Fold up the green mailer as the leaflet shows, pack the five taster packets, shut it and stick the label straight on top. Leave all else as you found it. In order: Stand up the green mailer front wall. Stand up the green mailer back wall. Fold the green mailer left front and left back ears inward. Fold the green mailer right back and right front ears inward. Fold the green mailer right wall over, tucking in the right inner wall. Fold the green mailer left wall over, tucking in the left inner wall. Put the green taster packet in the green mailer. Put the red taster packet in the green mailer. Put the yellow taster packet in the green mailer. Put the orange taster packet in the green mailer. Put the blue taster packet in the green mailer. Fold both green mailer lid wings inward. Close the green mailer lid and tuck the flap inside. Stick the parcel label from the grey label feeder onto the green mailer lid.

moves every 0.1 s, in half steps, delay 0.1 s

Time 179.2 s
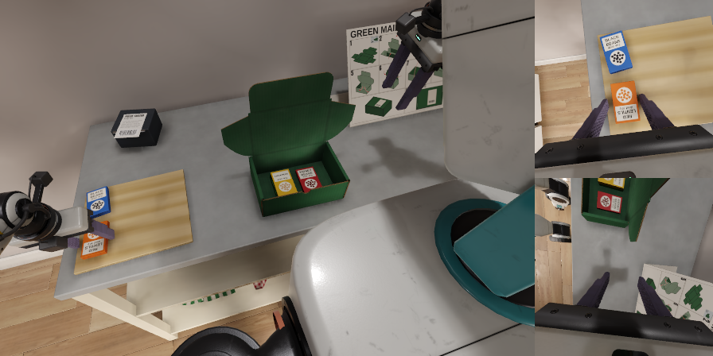C551 R576603395495598517476483595066e643543343 L386654324491596528596500529054e412574234

hold
hold
L500494500
L507460503
L517424507
L539414514
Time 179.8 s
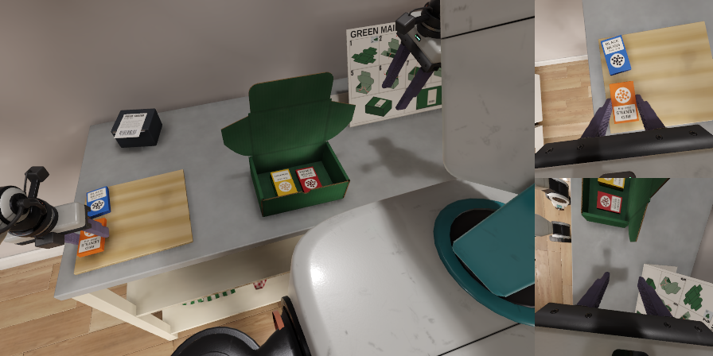C551 R576603395495598517476483595066e643543343 L388645324491595529596500529054e412574233

L562424522499502498500
L589448532
L612472540
Re498500501 L621486541500502500500e494486546
L622490543
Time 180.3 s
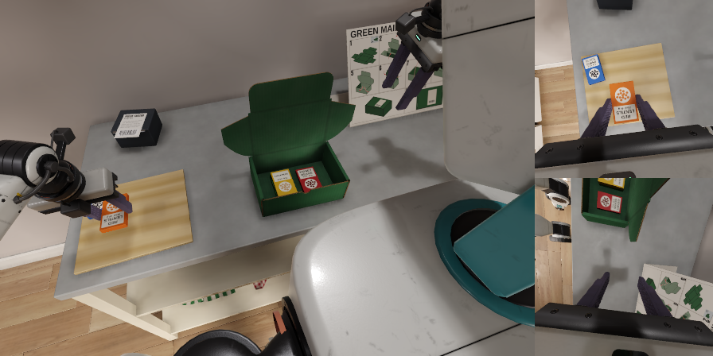C551 R576603395495598517476483596066e643543343 L413633333491596528596501527054e411572240

L620486544
L622490540499504498500
L621488541
L622488543e512478595
L622488543500502497500e522474602
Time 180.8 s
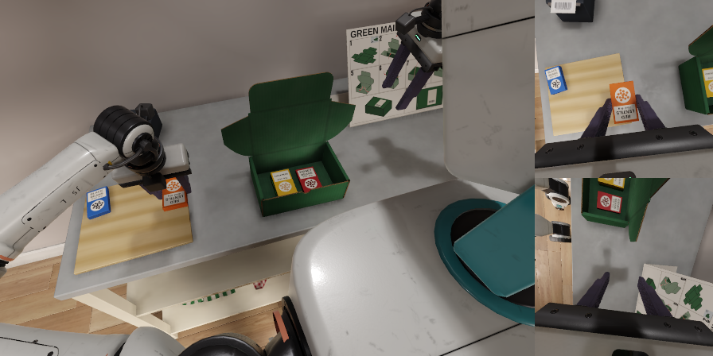C551 R576603395495598517476483595066e643543343 L447629345492596528597501526054e412567263

L621488541e532478605
L621488541e543478607
L621492541500502500500e553480607
L623494537e563484605
L625496536e570486597
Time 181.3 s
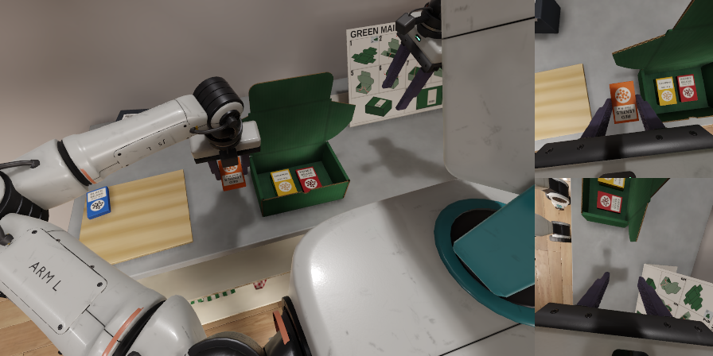C551 R576603395495598517476483595066e643542343 L481627356492596528597501524054e425561293

L625500536e581488592
L623502534e591492585
L625502533e597496576
L621506531e598500565
L603532530
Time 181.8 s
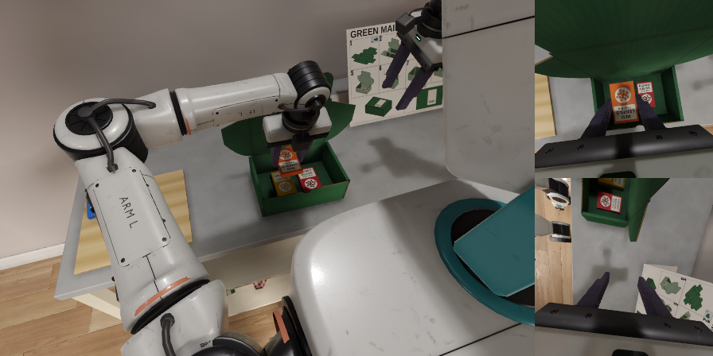C551 R576603395495598517476483595066e643543343 L515627365492596527597501525054e452559316

L576560524
L540584518
L511594509
L498580504
L497558502
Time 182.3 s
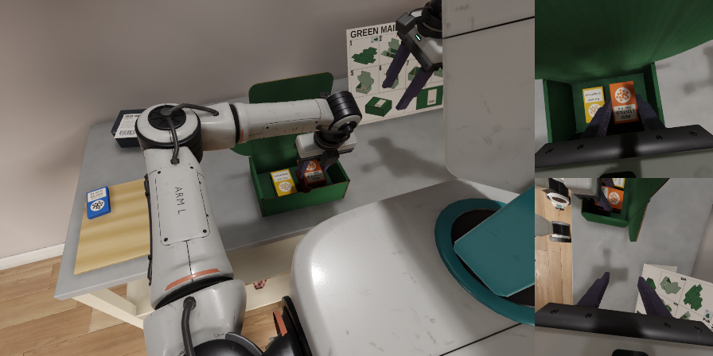C551 R576603395495598517476483595066e643543343 L526648369492596528597501524054e462570322

L498530501
hold
L497500500
hold
hold
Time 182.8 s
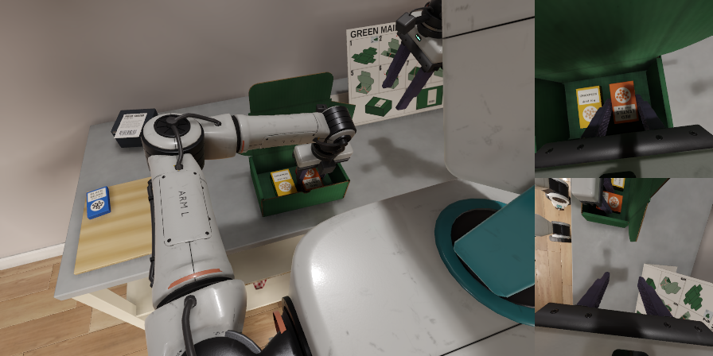C551 R576603395495598517476483595066e643543343 L525652369493596528597500524054e462572322

hold
L500500500500500500518
hold
hold
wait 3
L500472500
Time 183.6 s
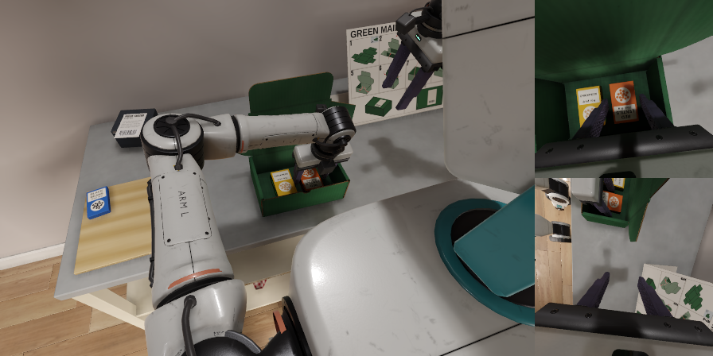C551 R576603395495598517476483595066e643543343 L525652369493596528597500524072e462572322

L500422497
L486394488
L460396479
L430424474
L398464468e409476445
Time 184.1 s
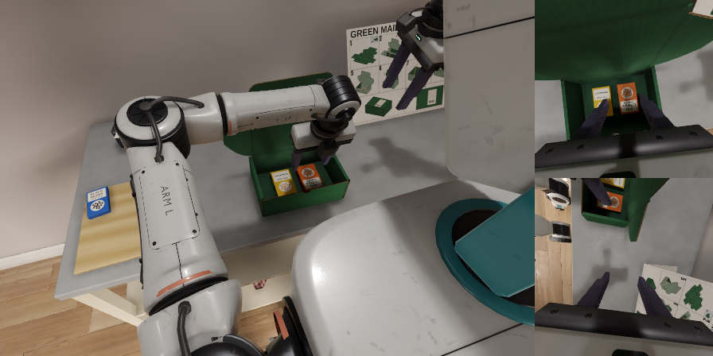C551 R576603395495598517476483595066e643543343 L519630366493595529597500524072e453560317

L378490465
L373498464
L374500465
L373500468
L372504474498498501500
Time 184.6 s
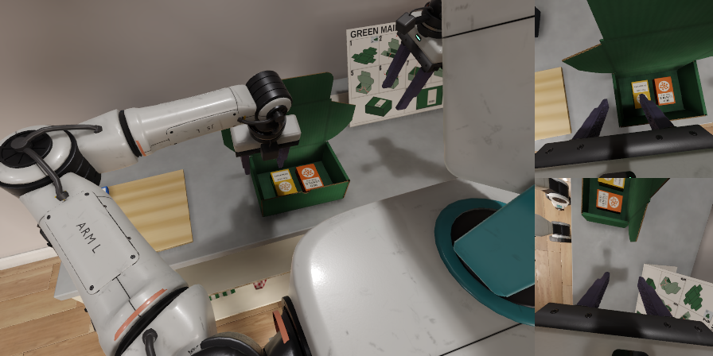C551 R576603395495598517476483595066e643543343 L486627357493595529597500524072e426562293

L370508480498496501500e440514403
L370512488498494501500e456510411
L370514495498492501500
L370516498498492501500
L370514498500492500500
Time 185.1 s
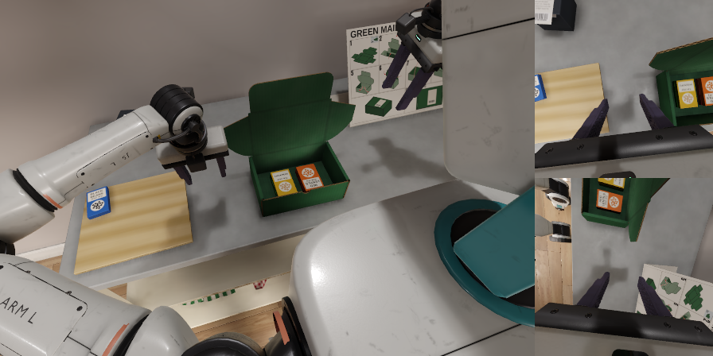C551 R576603395495598517476483595066e643543343 L451630353492596528596500528072e414566270

L372514496501492502500
L370514498501492502500
L370516498501492502500
L370516498501492502500e497502482
L371516499500492503500
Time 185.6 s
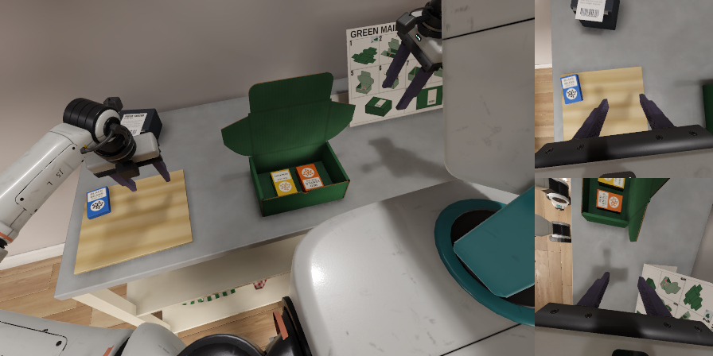C551 R576603395495598517476483595066e643543343 L415634352490596527594499535072e411570259

L371514499501492502500
L373514498500492500500
L373514498501492502500
L404512500500494503500
L453504500500496503500
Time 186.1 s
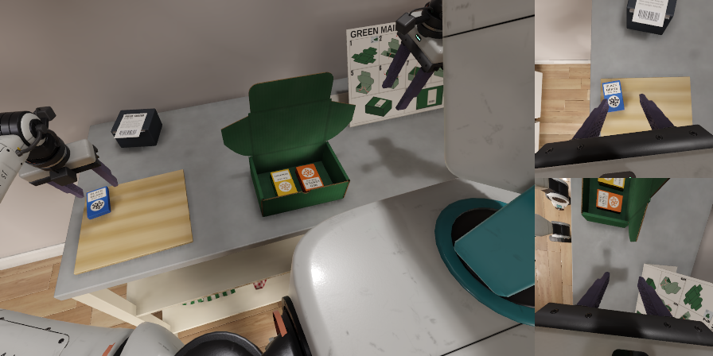C551 R576603395495598517476483595066e643542343 L380638351489596526591499542072e412571263

L490500503
hold
hold
hold
hold
